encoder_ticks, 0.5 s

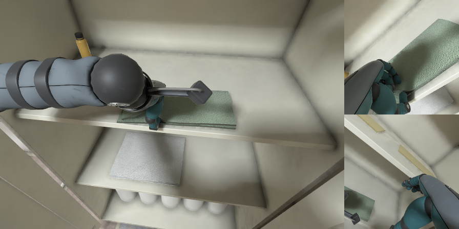R joints 169 16 -88 76 107 -109 62, 291 -35 1314, 32 -8 -94, 94 -6 33, 96, tips 15 -12 123, 21 106 124, 4 106 125, -13 107 122, -28 104 102. L joints 103 42 -84 127 65 -92 83, 424 85 953, 7 0 -100, -100 0 -7, 9, tips 17 -31 107, 17 -66 108, 6 -44 74, -10 -40 66, -21 -39 59. Torso joints 619. Camera 133 11 1263, 70 9 -71, 13 -99 0
3974,2229,1052,2911,3266,813,2757,96,15,-12,123,21,106,124,4,106,125,-13,107,122,-28,104,102,3216,2525,1096,3493,2789,998,2998,9,17,-31,107,17,-66,108,6,-44,74,-10,-40,66,-21,-39,59,619

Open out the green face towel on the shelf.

3975,2229,1052,2911,3267,812,2758,96,15,-12,123,21,106,124,4,106,125,-13,107,122,-28,104,102,3226,2519,1106,3463,2805,997,2973,0,19,-41,103,19,-54,104,6,-44,69,-10,-40,61,-20,-40,55,619
